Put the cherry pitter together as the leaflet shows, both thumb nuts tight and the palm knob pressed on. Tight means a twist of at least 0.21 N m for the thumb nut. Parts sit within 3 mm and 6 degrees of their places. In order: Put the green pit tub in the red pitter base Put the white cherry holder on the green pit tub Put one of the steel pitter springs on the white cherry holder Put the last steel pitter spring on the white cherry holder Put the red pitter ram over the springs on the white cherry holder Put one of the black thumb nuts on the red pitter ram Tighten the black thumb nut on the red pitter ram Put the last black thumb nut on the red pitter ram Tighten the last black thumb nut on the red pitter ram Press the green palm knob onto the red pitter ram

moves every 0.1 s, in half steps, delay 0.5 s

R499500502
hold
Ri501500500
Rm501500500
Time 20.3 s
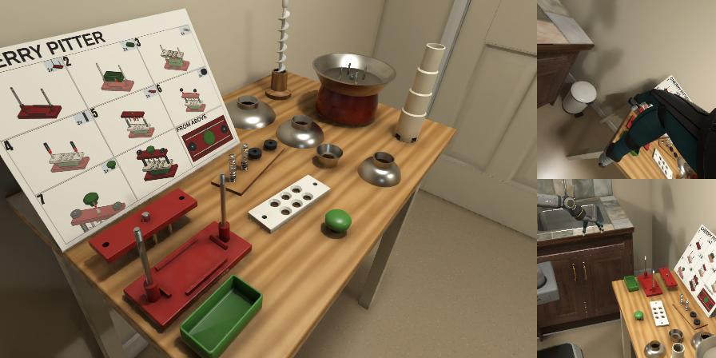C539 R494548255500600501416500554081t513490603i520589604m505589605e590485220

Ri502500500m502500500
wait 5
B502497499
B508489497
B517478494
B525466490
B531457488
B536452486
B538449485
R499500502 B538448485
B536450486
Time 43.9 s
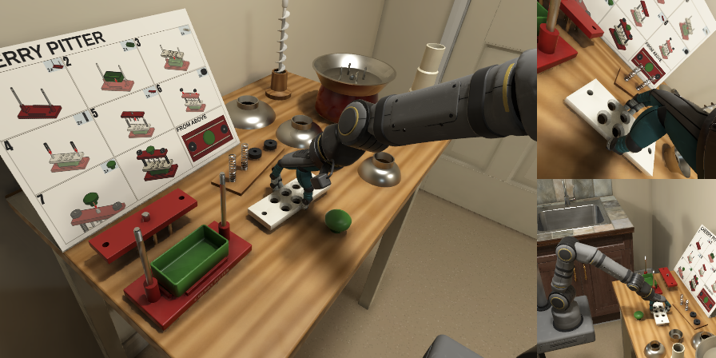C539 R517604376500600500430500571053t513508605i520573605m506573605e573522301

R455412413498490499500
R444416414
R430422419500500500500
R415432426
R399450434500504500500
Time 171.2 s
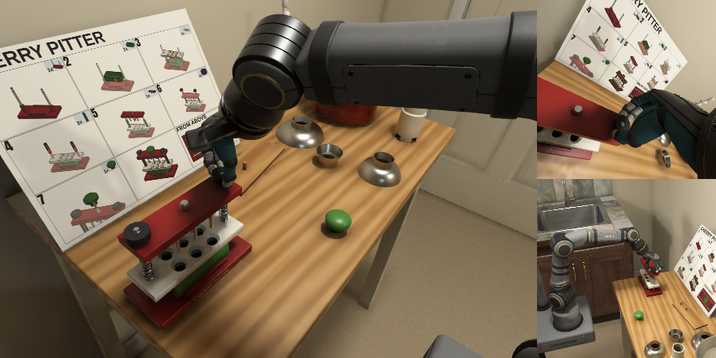C539 R489575350501600499457501590022t513522604i520556605m505557605e572520294

R503500500501600498500t501508498i500496499m500496499
R503500500501564498500t500501500i500499500m500499500
R503500500501514498500t500499500i500501500m500501500
R503498500500458500500t500499500i500502500m500502500
R503498500500412500500t500498500i500503500m500502500
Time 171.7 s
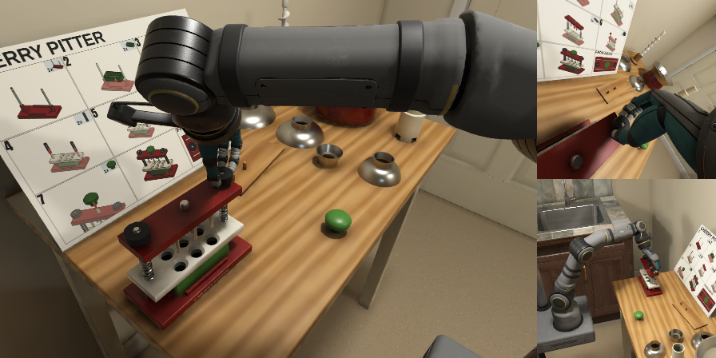C539 R488575351500600499547501588022t513522605i520556605m505557605e554531311

R503498500500384500500t500498500i500503500m500503500
R503498500500372500500t500492499i500508500m500508500
R502498501500370500500t500489499i500509500m500509500
R500498500500374500500t500492500
R499498502500380500500i500504500
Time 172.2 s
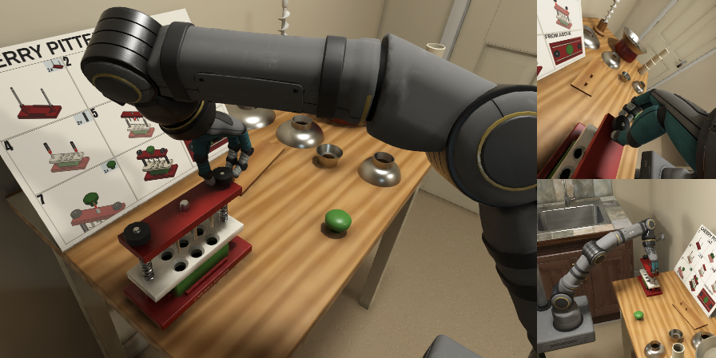C539 R488575351500600500565500576026t513520605i520558605m505559605e552532311

R499498502500388500500
R499496504500396503500
R499496504500402503500
R498494506502406504500
R498496503500406503500
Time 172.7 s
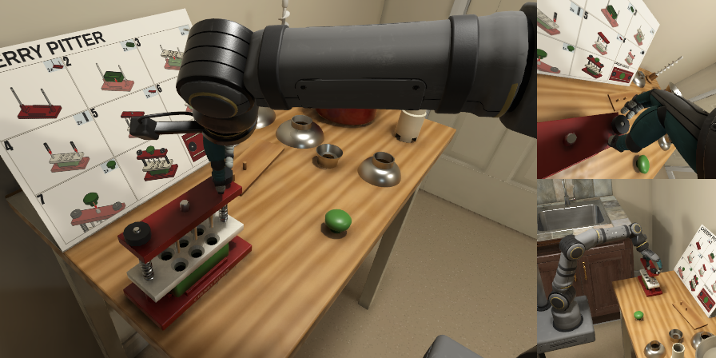C539 R489575350501600499490501600044t513511604i520567605m505567606e568522300

R498496503500406503500
R500500503499402502500
R500500503499398502500
R502502501499390502500
R502502501499382502500
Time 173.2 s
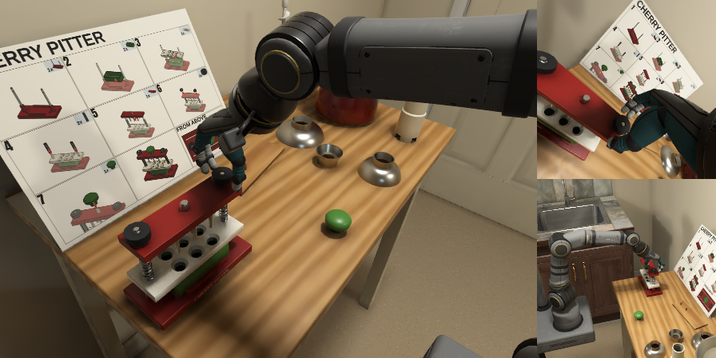C539 R489575350501600500420501560046t513510605i520568605m505568605e574520292

R502502501499376502500
R502500501499370502500
R500500503500372500500
R500502503498378499500
R500504503498402499500t500506500i500495500m500495500
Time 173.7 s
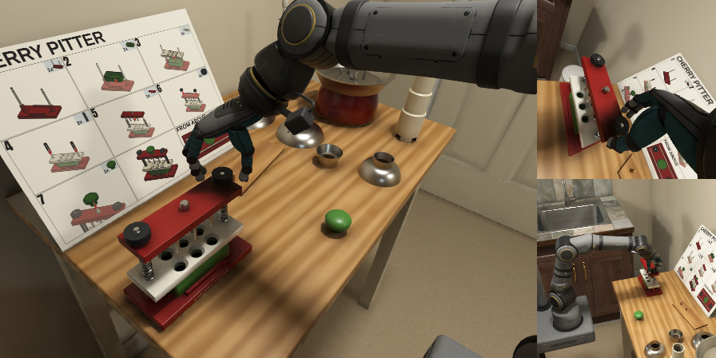C539 R489575350501600501400501500046t513510605i520568605m505568605e573522303

R500506503498438499500t500512500i500489500m500489500
Rt500513500i500488500m500488500
R500500500501494498500t500505499i500498500m500498499
Rt501515496i499493498m500493497
Rt502526490i498488496m499488495
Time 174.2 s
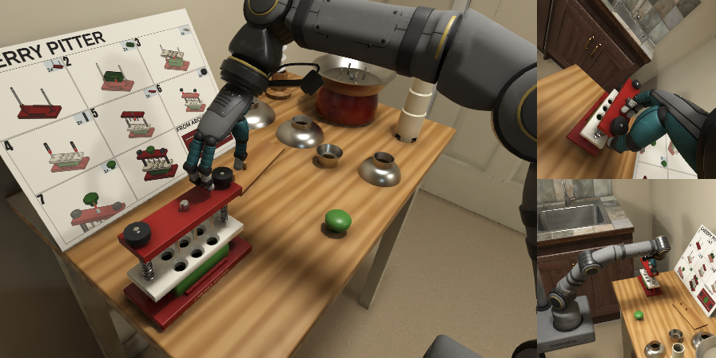C539 R489575351499600500445500416046t513510605i520568605m505568605e561540329

Rt502527490i498486496
R501498498t503528489i498486496m499488496
Rt504531487i498485495m500487495
Rt505531486
Rt504528488i499487496m500489496
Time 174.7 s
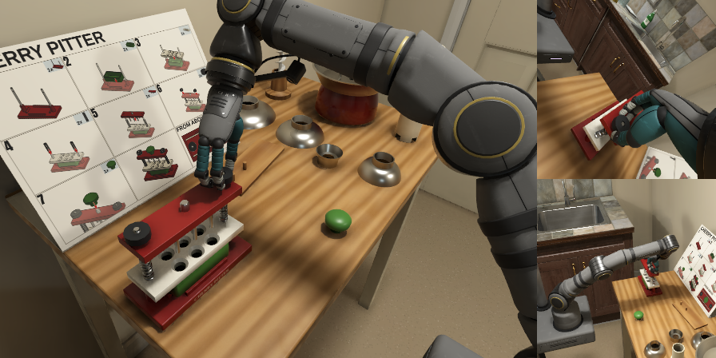C539 R489575352500600500461500408024t513521604i520557605m505558604e557543330

Rt504526490i499488496m500490496
R501498498500504500500t503522492i499490497m500492497
R501498498500532500500t503520493i499491497m500493497
R501498498500568500500t503518494i499492498m500494498
R501498498500602500500t503517495i499493498
R501498498500620500500m500494498
R501498498500626500500
R501498498500624500500t504518494
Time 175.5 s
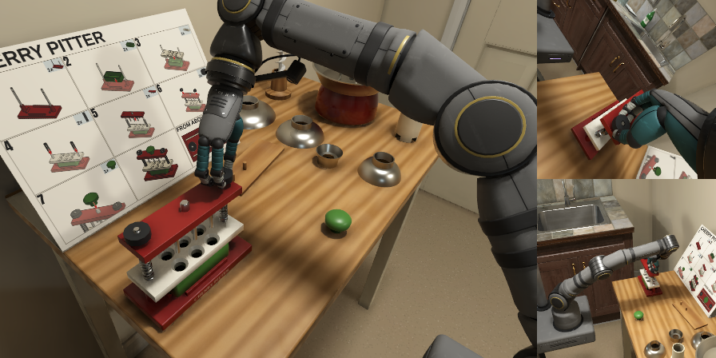C539 R489575352500600500460500408021t512523604i520556605m505556604e558542330

R500498500502618501500
R500498500502610501500t504519494i498492498m500493498
R500496500502600501500t505521493i498491498m500492497
R499496502502592501500t505522493
R499496502502584501500t505523492i498488497m500490497
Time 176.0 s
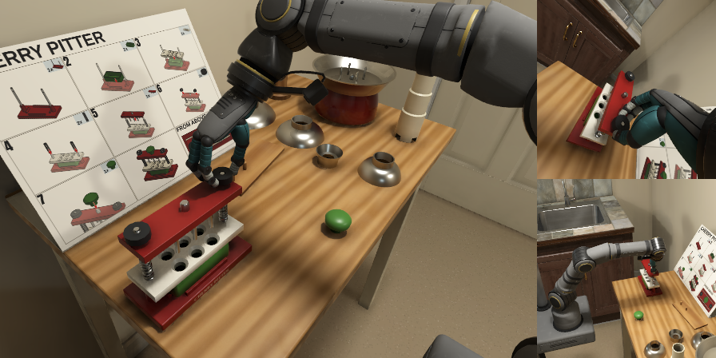C539 R490575351501600500409501459022t511522604i520556605m505556604e572526313

R497496500502580501500
R497498500500576500500t503522493i499489497
R498498499500576500500t503520494m499492497
R500498500500578500500t503518494i499491497m499493497
R500498500502582501500t503517495i499492498m500494498
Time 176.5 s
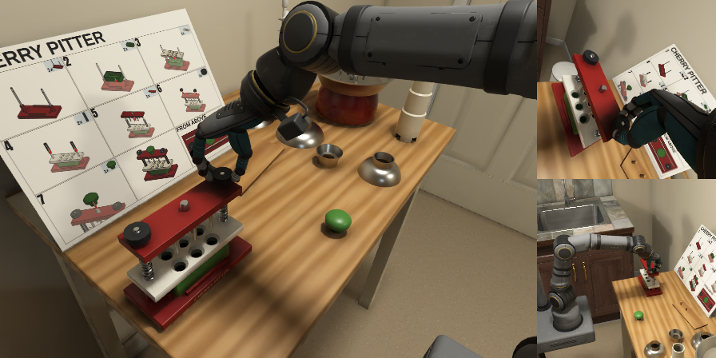C539 R490575351501600500405501532021t513523604i520557605m505556604e574520294

R500498500502590501500t503515496
R500498500502596501500
R499500502503606500500i498491498
R499500502503614500500e441528581
R499500502503622500500
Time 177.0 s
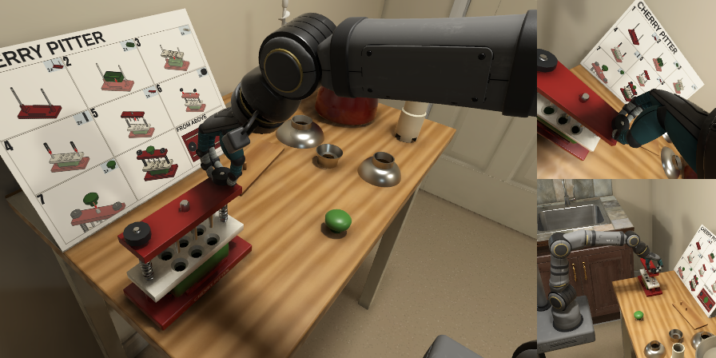C539 R489575350501600499436501577021t513523604i520557605m505556605e573520291

R499500502503628500500
R499500502501626498500
R499500502501616498500t502511497i499494498m500496498
R500500500501582498500t501505499i500498499m500498499
R502500501501542498500t501500500i500501500m500501500
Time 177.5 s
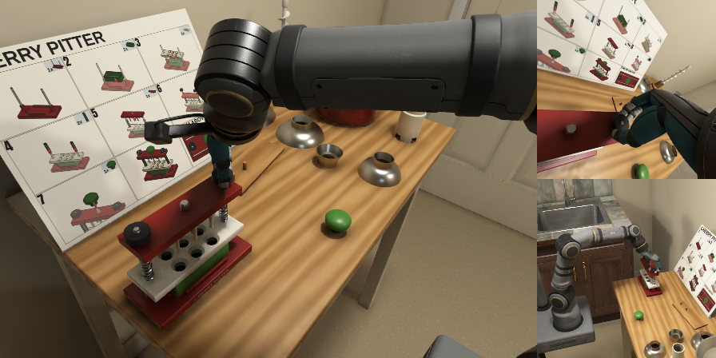C539 R489575350501600499503501600022t513522604i520557605m506556605e565524304

R502500501501484498500t501499500i500501500m500501500
R500500503500436500500t501498500i500502500m500502500
R500498503500398500500t501498500i500503500m500503500e588442468
R502498501500378500500t500495500i500505500m500505500
R503498500500372500500t500490500i500510500m500511500
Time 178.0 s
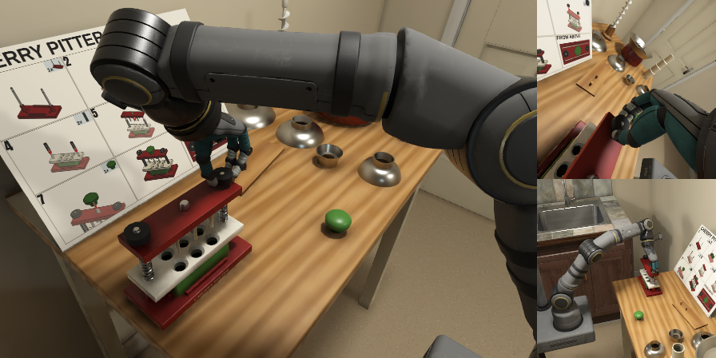C539 R488575350500600499572500569023t512521605i520557605m506556605e548535312

R501498498500372500500i500508500m500509500
R500498500500378500500t500494500
R499496502499384502500
R499496504500394503500
R498494506500400503500
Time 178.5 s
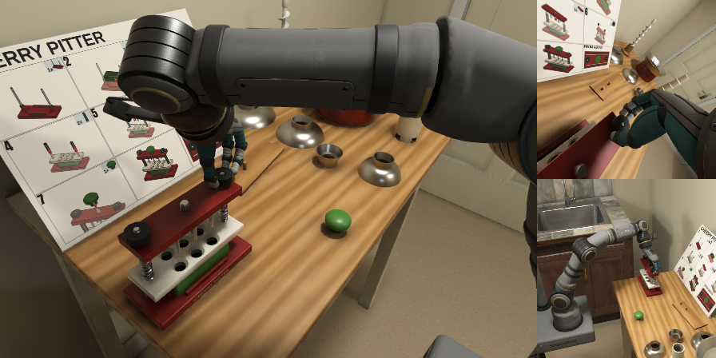C539 R488575351501600499535501594029t513518605i520560605m506560605e559527308

R498494506500406503500
R496496505500406503500
R498496503499406504500
R499498502499404504500
R499500502499400502500
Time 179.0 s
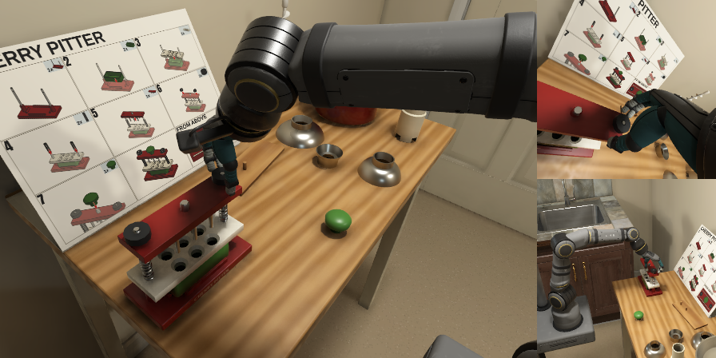C539 R489575350502600500445501583046t513510605i520568605m506569605e573520291

R499500502499394502500e502520593
R499500502497386500500
R503500502499380502500
R503500502499374502500
R502502501499370502500
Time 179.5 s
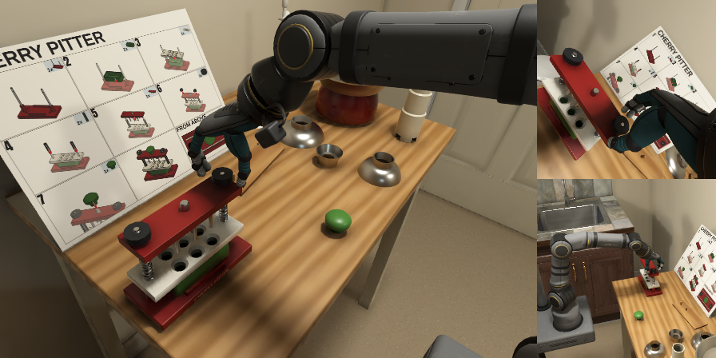C539 R489575350501600501405500530046t513510605i520568605m506569605e574521297

R502502504498374499500
R500504503498384499500t500504500i500498500m500498500
R502504501500420497500t500510500i500492500m500493500
Rt500513500i500488500m500488500
R503502500501486498500i500489500m500488500
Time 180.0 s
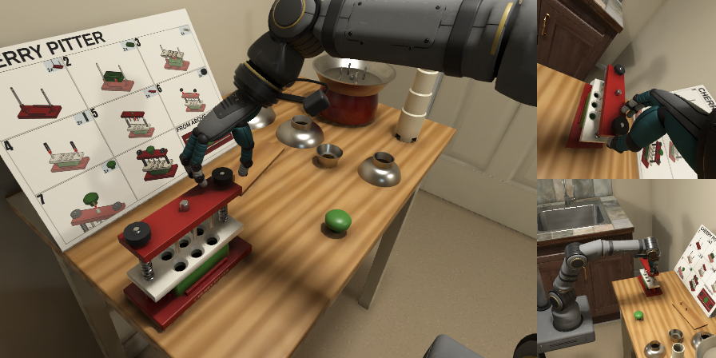C539 R490575351500600501414500449046t513510605i520568605m506569605e570531321

Rt500507498i499497499m500497499
Rt501518495i499493498m499494498
Rt503529488i498488496m499489495
Rt503531486i498485495m499486494
R498498499t504532486i498484495m500484494
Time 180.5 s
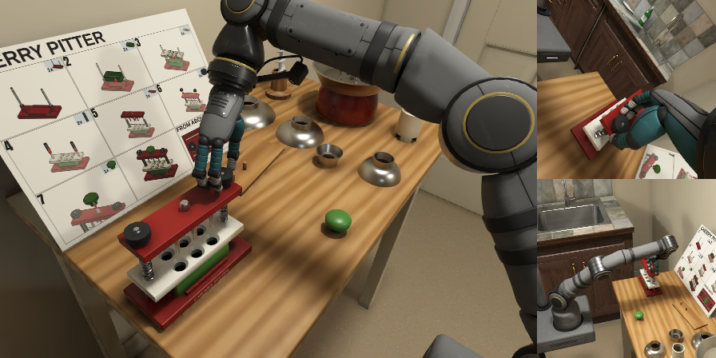C539 R490575351500600500461500408028t513519605i520560605m506561605e558543331

Ri498484495
Rt503529487i498485495m500485494
Rt502527489i498487496m499487495
Rt501523491i499490497m499490496
R498498499500518500500t501519493i499492498m499492497
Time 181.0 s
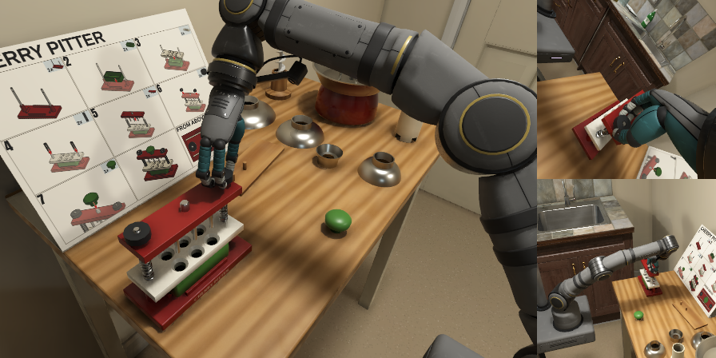C539 R490576352500600500461500408020t513524604i520556605m505558604e558543331

R498498499500552500500t500517494i499493498
R498498499500588500500t500516495i499494499m500493498
R498498499500612500500t500516495
R498498499500624500500t500517495i499493498
R497498500500624500500
R499498502502620501500
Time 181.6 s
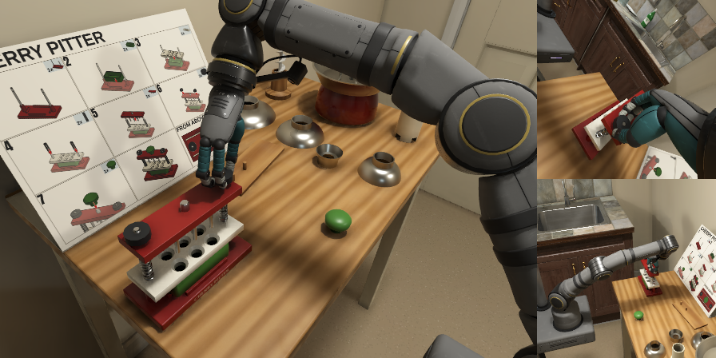C539 R490576352500600500460500408021t513523604i520556605m505557604e559542331

R498498503502612501500
R498498503502602501500
R498498503502592501500
R499496504502586501500
R499496504502580501500
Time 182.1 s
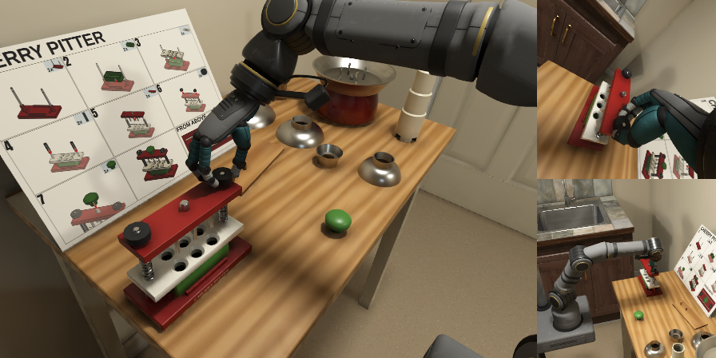C539 R490575350501600500408501460022t512522604i520555605m505557605e572527316

R499496504499578502500
R500498503499576502500
R500498503500576500500
R500498503500578500500
R500498503500584500500
